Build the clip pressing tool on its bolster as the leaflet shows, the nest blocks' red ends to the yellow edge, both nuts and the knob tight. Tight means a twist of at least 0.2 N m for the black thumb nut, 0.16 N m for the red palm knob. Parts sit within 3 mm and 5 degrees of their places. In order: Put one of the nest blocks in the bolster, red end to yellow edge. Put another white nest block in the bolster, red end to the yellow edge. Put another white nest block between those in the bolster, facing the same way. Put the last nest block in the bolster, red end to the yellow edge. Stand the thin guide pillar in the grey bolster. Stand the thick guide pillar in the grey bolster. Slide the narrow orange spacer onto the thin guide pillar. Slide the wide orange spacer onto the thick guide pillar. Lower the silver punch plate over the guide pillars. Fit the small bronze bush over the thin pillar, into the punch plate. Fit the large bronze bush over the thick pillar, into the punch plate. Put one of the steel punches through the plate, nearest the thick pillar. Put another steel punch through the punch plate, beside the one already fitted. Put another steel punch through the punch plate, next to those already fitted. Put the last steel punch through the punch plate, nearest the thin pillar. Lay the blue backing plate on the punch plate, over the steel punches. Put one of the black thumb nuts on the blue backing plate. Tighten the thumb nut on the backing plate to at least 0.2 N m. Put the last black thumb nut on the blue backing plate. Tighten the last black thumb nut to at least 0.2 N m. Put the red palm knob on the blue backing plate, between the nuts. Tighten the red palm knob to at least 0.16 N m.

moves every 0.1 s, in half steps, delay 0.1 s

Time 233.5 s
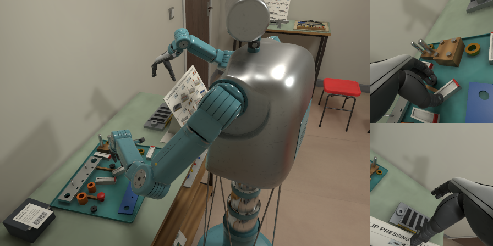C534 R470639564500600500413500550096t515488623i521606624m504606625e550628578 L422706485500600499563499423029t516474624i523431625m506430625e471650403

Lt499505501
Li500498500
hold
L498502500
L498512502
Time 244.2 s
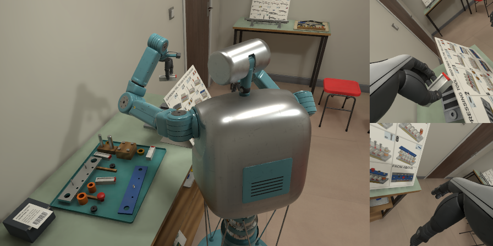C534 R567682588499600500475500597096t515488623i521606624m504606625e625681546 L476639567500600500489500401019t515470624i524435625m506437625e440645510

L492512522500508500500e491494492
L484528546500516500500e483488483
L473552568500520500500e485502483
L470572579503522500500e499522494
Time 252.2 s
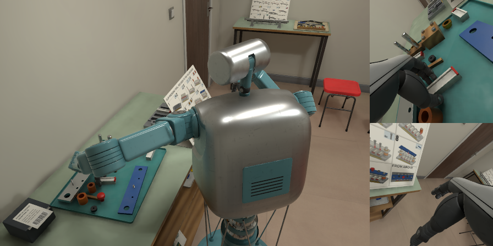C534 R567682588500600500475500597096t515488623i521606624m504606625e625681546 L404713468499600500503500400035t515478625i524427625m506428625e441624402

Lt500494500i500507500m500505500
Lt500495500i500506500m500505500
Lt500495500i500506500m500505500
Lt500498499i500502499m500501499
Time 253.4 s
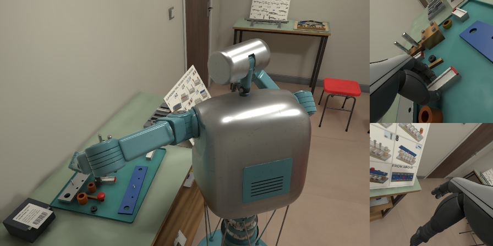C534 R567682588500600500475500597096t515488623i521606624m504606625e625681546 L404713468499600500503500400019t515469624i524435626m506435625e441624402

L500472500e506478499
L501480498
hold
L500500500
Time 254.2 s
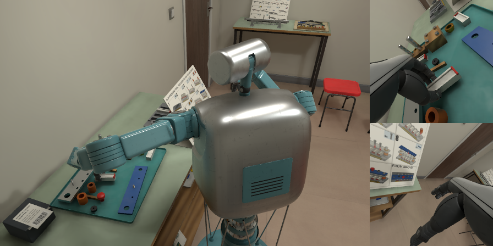C534 R567682588500600500475500597096t515488623i521606624m504606625e625681546 L404708469499600500503500400019t515469624i524435626m507435625e442621402

L530474575501506498500
L539464595501510498500
L543462606501512498500
L543464609500510500500
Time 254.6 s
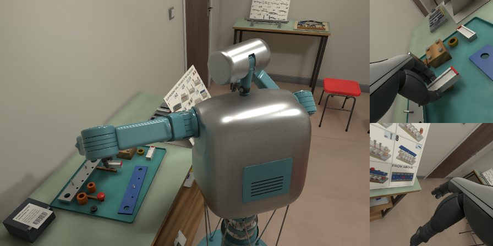C534 R567682588500600500475500597096t515488623i521606624m504606625e625681546 L411702486500600500497500400019t515469624i524435626m507435625e437616408

L545468607500510500500
L547472607501510498500e464482576
L548482610503510500500
L551494612503512500500
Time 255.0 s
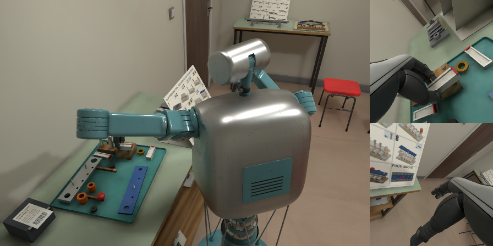C534 R567682588500600500475500597096t515488623i521606624m504606625e625681546 L420696509500600499490499401019t515469624i524435626m507435625e429610424

L550502614504512498500
L548504610504512498500
L539502592503510500500
L525500571
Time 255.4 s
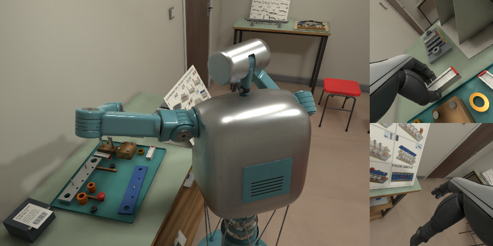C534 R567682588500600500475500597096t515488623i521606624m504606625e625681546 L431697532501600500481501402019t515469624i524435626m507435625e420620440

L517500562503504500500e497668533
L522502569503506500500e512658561
L536504593502508501500e524632601
L548508610502510501500
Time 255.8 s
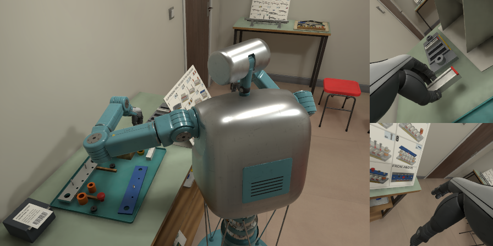C534 R567682588500600500475500597096t515488623i521606624m504606625e625681546 L436697547502600501477502403019t515469624i524435626m507435625e419653450

L552508614502512501500
L552506611502512501500
L548504610503512500500
L541510597503510500500
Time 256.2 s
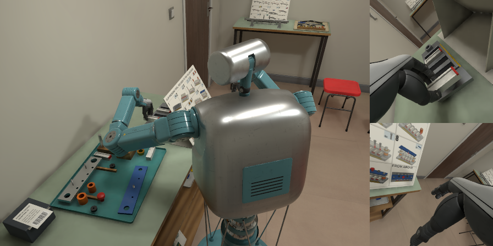C534 R567682588500600500475500597096t515488623i521606624m504606625e625681546 L446699571502600501469502405019t515469624i523435626m507435625e427670476

L527524565502506501500
L514530534502504501500
L504520514
L500506503503500500500
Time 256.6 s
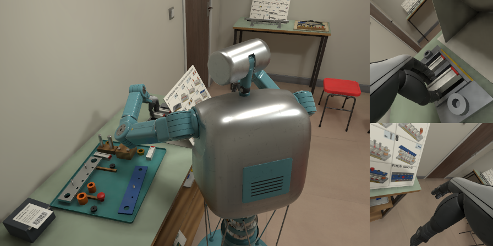C534 R567682588500600500475500597096t515488623i521606624m504606625e625681546 L451703583501600501465502406019t515469624i523435626m507435625e435672491

hold
hold
L500500500
hold
L500510500
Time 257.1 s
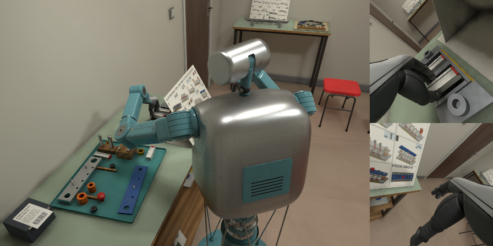C534 R567682588499600500475500597096t515488623i521606624m504606625e625681546 L451703583501600502465503406019t515469624i523435626m507435625e435672491

L500522500498498499500
L502528501
L502522501
L500514500
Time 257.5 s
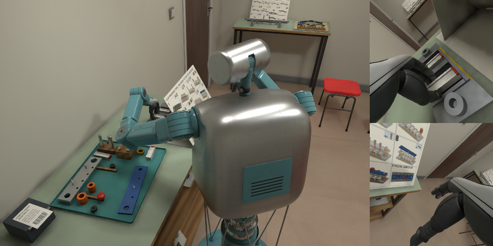C534 R567682588500600500475500597096t515488623i521606624m504606625e625681546 L451707584502600502466502406019t515469624i523435626m507435625e436674491

hold
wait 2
Lt501491498i500505499m500505498
Lt500499500i500501500m500501500
Lt500501500i500499500m500499500
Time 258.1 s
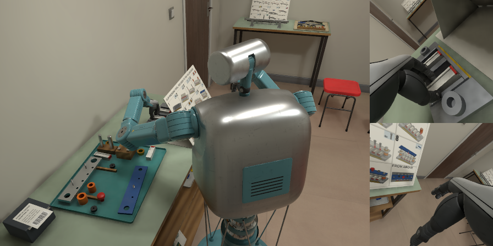C534 R567682588500600500475500597096t515488623i521606624m504606625e625681546 L451709584502600502466502406019t515469624i524435626m507435625e436674491

Lt500501500i500498500m500498500
Lt500502500i500498500m500498500
Lt500502500i500497500m500498500
Lt500504500m500497500
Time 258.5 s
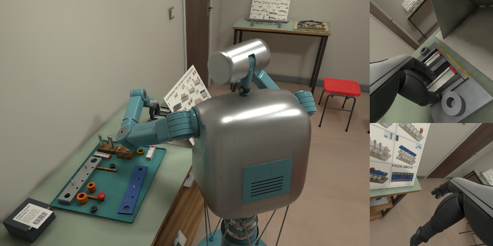C534 R567682588500600500475500597096t515488623i521606624m504606625e625681546 L452709584502600502466502406024t514471624i524433626m507432626e436674491

Lm500499500
hold
hold
L498490499
L497464497
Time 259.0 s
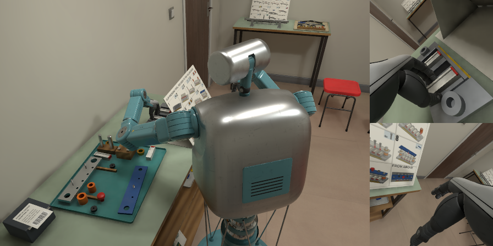C534 R567682588500600500475500597096t515488623i521606624m504606625e625681546 L452709584502600502466502406029t514475624i524431626m507431626e436674491

L487444484500510500500t501501500
L465446454500528500500
L444458422499546502500
L431470404499556502500
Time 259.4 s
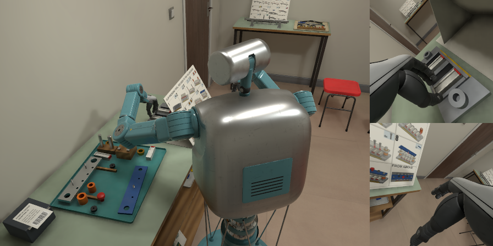C534 R567682588499600500475500597096t515488623i521606624m504606625e625681546 L448700579502600502457502410030t515475624i524431626m507431626e433670489

L423476397500560500500
L420478395500562500500
L420480395499562502500
L420480398499562502500
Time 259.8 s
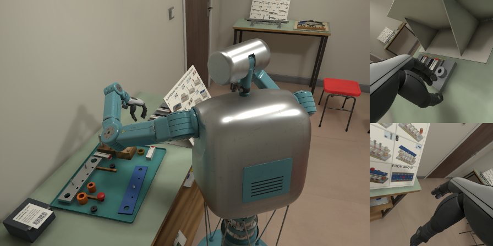C534 R567682588499600500475500597096t515488623i521606624m504606625e625681546 L430693555501600502420502440030t515476624i524431626m507431626e424663475

L421480401499562502500
L422480402497562500500e485456490
L430480408497556500500e483450492
L444486427497544500500e489456491
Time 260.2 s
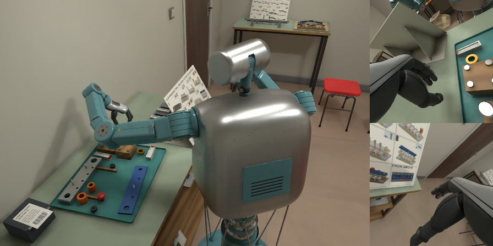C534 R567682588499600500475500597096t515488623i521606624m504606625e625681546 L416689536501600502403501476030t515476624i524431626m507431626e421657473

L458492443499534502500e490460490
L463492450499528502500e488454486
L463494450497528503500e489448488
L462502449499530502500e493450489
